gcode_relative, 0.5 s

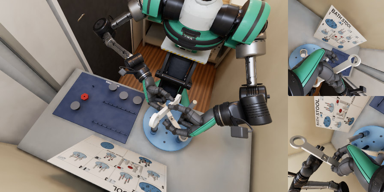R 471 40 313, 12 96 24, 59 13 -80, 19, tips 15 30 124, 24 64 125, 7 64 125, -10 43 56, -22 42 50. L 536 55 362, -9 -97 -24, -58 -14 80, 45, tips 15 -17 124, 24 -76 125, 6 -76 125, -10 -40 66, -22 -39 59. Base. Camera 715 36 804, -42 -17 -89, -43 90 2

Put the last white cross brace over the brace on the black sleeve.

T1 G91 G1 X0.0 Y0.0 Z0.0 A0.0 B0.0 C0.0 S4.2
T2 G91 G1 X-1.5 Y-10.8 Z-2.2 A0.0 B0.0 C0.0 S43.3
T2 M100 (thumb) -0.1 -1.4 0.0
T2 M100 (index) 0.0 1.4 0.8
T2 M100 (middle) 0.5 2.2 0.0
